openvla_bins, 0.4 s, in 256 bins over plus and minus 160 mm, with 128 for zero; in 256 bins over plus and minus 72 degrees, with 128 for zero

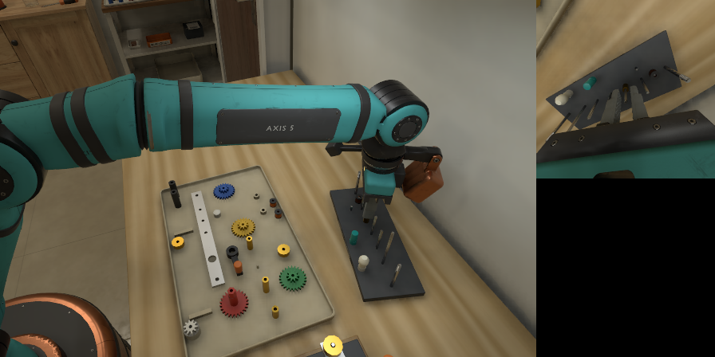R 204 60 692, 3 72 69, 17 -68 71, 18. Camera 1381, -4 -73 -69

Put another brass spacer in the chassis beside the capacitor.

99 122 81 128 128 128 41
